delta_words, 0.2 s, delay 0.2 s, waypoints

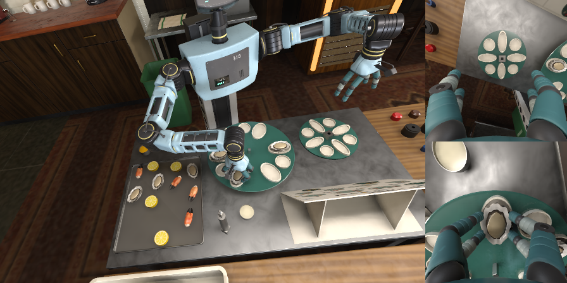R -9 746 433, 0 100 0, -91 0 42, 37, tips 19 -26 131, 19 27 131, -19 27 131, -19 -26 131. L 451 551 641, 0 100 0, -92 0 -39, 112, tips 19 66 131, 19 -66 131, -19 -66 131, -19 66 131. Base. Camera 824, -12 77 63, 99 15 0

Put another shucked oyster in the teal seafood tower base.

R up 1 away 1 tipaway 0 close 13t500499500i500501500m500501500r500499500 L left 1 tipaway 0 B500500500
